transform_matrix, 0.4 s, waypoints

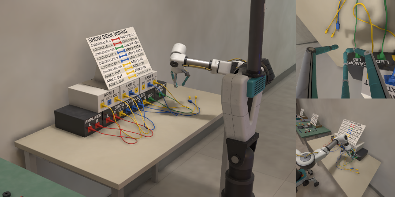R 692 -607 121, 27 -44 -86, 74 67 -11, 20, tips 0 -35 199, 6 4 199, -6 3 200. Base. Camera -568 1484 940, 54 -76 -35, -81 -58 1
matrix: -0.617 0.738 0.274 0.692 0.603 0.667 -0.438 -0.607 -0.505 -0.105 -0.857 0.121; gripper: 0.020; thumb: 0.000 -0.035 0.199; index: 0.006 0.004 0.199; middle: -0.006 0.003 0.200
base: 0.000 0.000 0.000

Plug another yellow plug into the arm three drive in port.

matrix: -0.487 0.853 0.188 0.674 0.707 0.511 -0.489 -0.719 -0.513 -0.106 -0.852 0.039; gripper: 0.019; thumb: 0.000 -0.036 0.199; index: 0.006 0.003 0.199; middle: -0.005 0.003 0.199
